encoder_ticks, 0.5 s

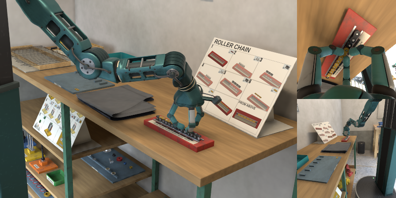R joints 78 39 63 33 -78 125, 254 -521 36, 0 0 -100, -92 38 0, 16, tips 0 -16 136, 14 8 136, -14 8 136. Torso joints 695. Base. Camera -835 -966 551, 83 45 -33, 49 -87 3
2931,2493,2763,2418,1157,3470,16,0,-16,136,14,8,136,-14,8,136,695,0,0,2048

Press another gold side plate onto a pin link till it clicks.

2930,2488,2767,2417,1157,3472,13,0,-14,136,15,7,136,-13,7,135,695,0,0,2048
